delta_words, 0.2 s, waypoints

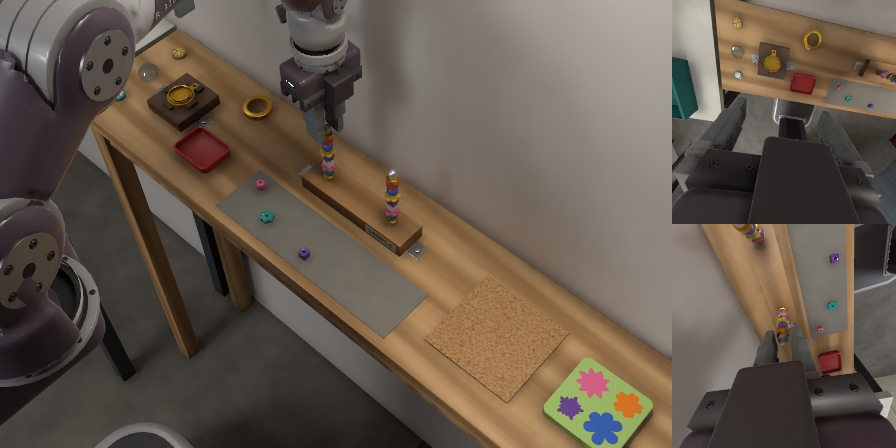R -53 837 791, 0 100 0, -77 -1 -64, 21. L -271 718 938, 0 100 0, 72 0 -69, 94. Base. Camera 976, -4 80 60, 100 5 0

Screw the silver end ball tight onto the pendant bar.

R right 0 ccw 27 L right 0 tipaway 0 B500500500
